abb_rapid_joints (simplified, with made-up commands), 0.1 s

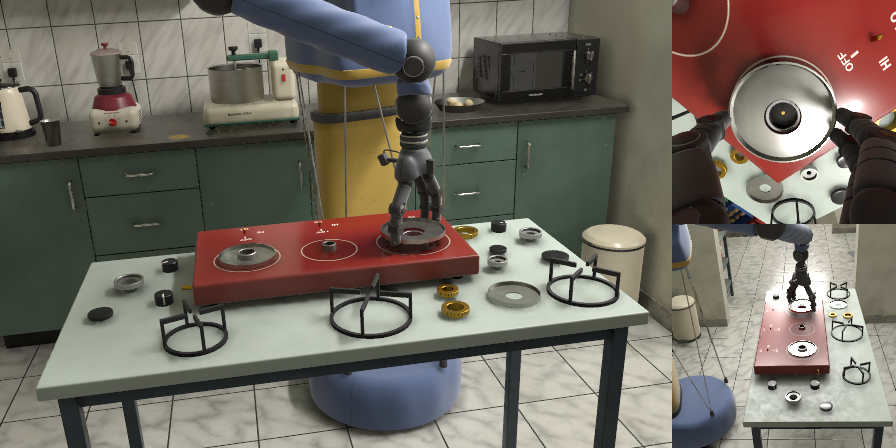R joints 88 43 -112 105 -68 -8 29, 699 -257 100, 0 0 -100, -52 85 0, 135, tips 0 -82 177, 15 76 179, -15 75 179. Torso joints 874. Base. Camera 1953 -950 632, -87 35 -34, 39 92 -5
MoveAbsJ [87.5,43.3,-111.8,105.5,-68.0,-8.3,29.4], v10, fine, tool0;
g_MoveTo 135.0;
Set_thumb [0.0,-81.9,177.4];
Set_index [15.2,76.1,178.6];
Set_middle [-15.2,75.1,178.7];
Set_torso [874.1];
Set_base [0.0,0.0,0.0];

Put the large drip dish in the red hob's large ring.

MoveAbsJ [87.4,43.2,-111.8,105.2,-67.9,-8.4,29.2], v20, fine, tool0;
g_MoveTo 120.2;
Set_thumb [0.0,-66.7,180.4];
Set_index [15.2,63.0,180.5];
Set_middle [-15.2,63.2,180.5];
Set_base [-0.1,0.2,0.0];
